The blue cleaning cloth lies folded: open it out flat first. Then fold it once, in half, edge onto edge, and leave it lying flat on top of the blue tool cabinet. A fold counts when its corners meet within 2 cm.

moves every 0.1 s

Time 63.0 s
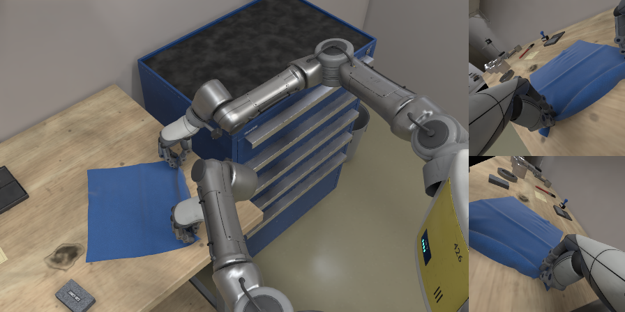C549 R462761468499600496402499483000t518545633i525558636m506558634r489554631e569705508 L474762413498600503598501517000t517458636i527447635m507445637r489449631e515702328

R503507499t500508497 L502506499t502484495
R502503499t500508497 L502503499t502484495
Rt500508497 Lt502484494
Rt500508497 Lt502484495
R501499499t500508497 Lt502484495
Rt500508497 Lt502484495
Rt500508497 Lt502484495
Rt500508497 Lt502484495
Rt500508497 Lt502484495
Rt500508497 Lt502484495
Rt500508497 Lt502484495
Rt500508498 L502501499t502485495i496507497m500505497r500499500
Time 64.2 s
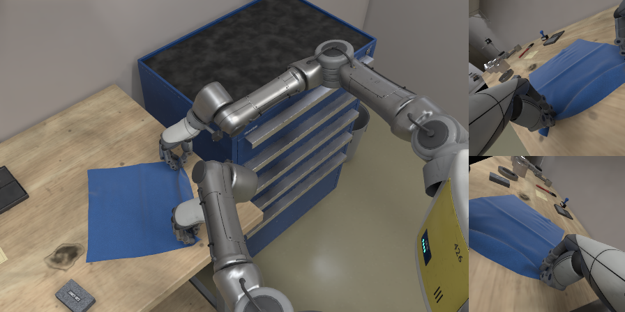C549 R462763468499600496402499483000t518545633i525558636m506558634r489554631e570706508 L474763413498600503598501517000t517458636i527447635m507445637r489449631e515703329

R502499499t500503499i499497499m500501500r500503500 L503501499t501491497i497502499m500501498r500495500
R503499499t499496501i500502500m500504501r500508500 L504501499t501495498i498499499m500500498
R504499500t499492501i500505500m500506501r500508500 L504501499t500502499i499493500m500496499r500492500
R504499500t499494501i500503500m500503501r500506500 L504500499t500499499i499499499m500499499r500497500
R504499499500500499500t499492500i500505500m500505500r500506500 L504500499t500503499i500497499m500496500r500495500
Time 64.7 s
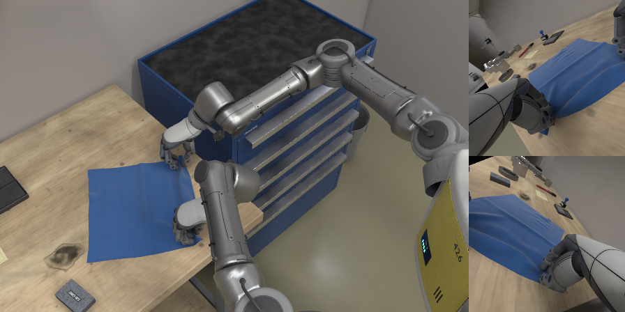C549 R463763468499600496402499483007t517539634i525562636m506563635r489562631e571706508 L475763413498600503598501517000t517457634i525441635m507442635r489441631e515703329

R504499499t499495500i500502500m500503500r500503500 L504499499
R504499500t499493500i500505500m500506500r500505500 L504499499t499507500i500494500m499492500r500494500
R504499500t499496500i500502500m500503500r500502500 L503499499t499504501i500497501m499494501r500497500
R504499500t499494500i500505500m500506500r500505500 L503499500500500499500t499505500i500495500m499492500r500495500
R504499499i500503500m500503500r500503500 L504499500i500497500
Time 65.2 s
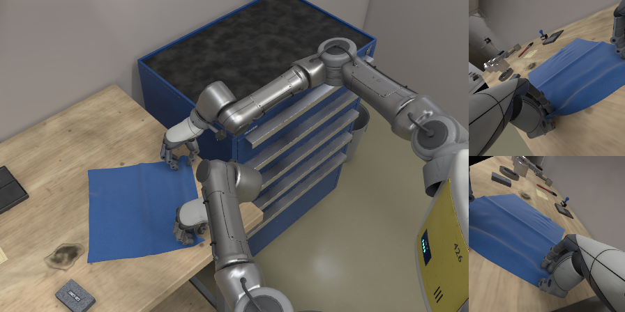C549 R465763468500600496402500483023t515530634i525568636m506570635r489569631e572705509 L477763413499600503598500517014t516464634i525435635m506432635r489434631e515703329

R504499499t499494500i500506500m500504500r500506500 L504499499t499506500i500494500m500492500r500494500
R504499499t500498500i500503500m500502500r500503500 L504499499t500503500i500497500m501498500r500497500
R504499499t499495500i500505500m500505500r500505500 L504499499t499505500i500495500m501497500r500495500
R504499499t500497500i500503500m500503500r500503500 L504499500m500499500
R504499500t499494500i500505500m500507500r500505500 L503499500t499506500i500494500m500496500r500494500
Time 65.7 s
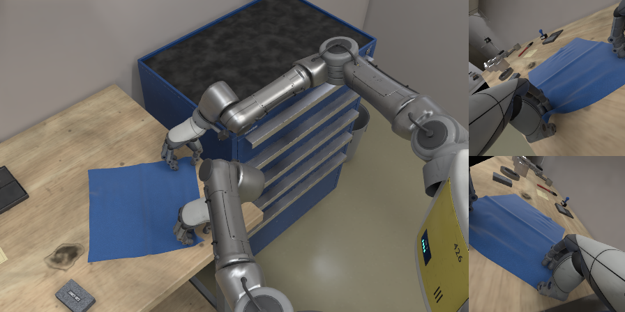C549 R466763468500600496402500483033t514525634i525575636m506575635r489576631e573705509 L478763413499600503598500517027t515471634i525428635m506427635r489427631e515704329

R503499500t499496500i500503500m500504500r500503500 L504499499t500503500i500497500m500498500r500497500
R503499500t499493500i500505500m500507500r500505500 L504499499t499505500i500495500m500496500r500495500e501506502
R503499499t499497500i500504500m500507501r500504500 L503499499t499507500i500493500m500493500r500493500e501506503
Rt500499500 Le500502502
L501499499m500496501r500497500
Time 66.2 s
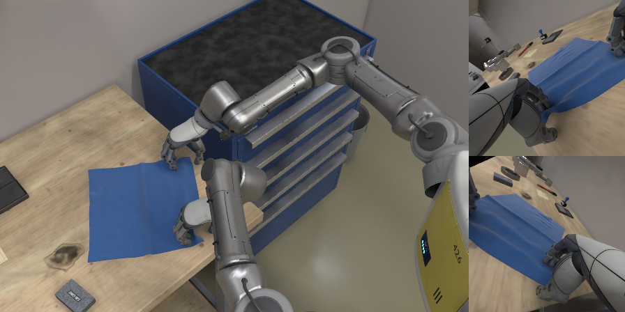C549 R467763468500600496402499483046t513520634i525581636m506583635r489582631e574705510 L479763413499600503599500517044t514479634i525419635m506419635r489418631e515705329

R501499499
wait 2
Rm500500501
L501500499
Rm500499500
Lm500498500
hold
Rm501499500
Lm500498501
R501496499m500499500 L501497499
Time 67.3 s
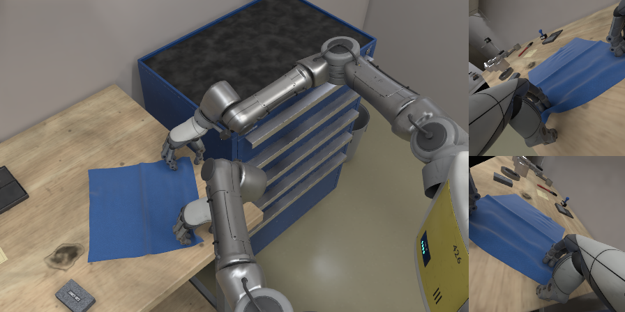C549 R467763469500600496402500483046t514520634i525581636m507582635r489582631e574705510 L479763413499600503598500517045t514480634i525419635m506419635r489418631e515704329

R501492499t500501500i500498500m500498500r500499500 L500493499t500499500m500500501r500501500
R499487499i500499500m499499500r500497500 L499488498t500498500r500504500
R498484498t500507499i500496499m500498499r500494500 L498484498t500493499i500503500m500502499r500505500
R495485497t500502500i500498500m500497500r500498500 L495485498t500498500i500502500m500503499r500501500
R492487497t500501500m500499500 L492488497t500499500i500500501m500501500r500502500
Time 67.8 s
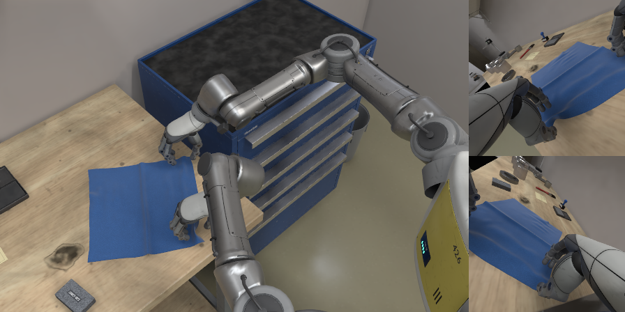C549 R465756468500600496402500483039t514524634i525578635m507579635r489578631e573703510 L477757413499600503598500517040t514476634i525421635m506420635r489422631e515701328

R494492498t500506499i500496500m500498500r500501500 L494492498t500494499i500503500m500503500r500499500
Rt500501500i500499500m500499500 Lt500500501i500502500m500502500r500500501
Rt500504500i500497500m500498500 Lt500497500i500503500r500499500
Rt499497501i500502500m500499500 Lt499503500i500501500
L501499498t500502500i500499500
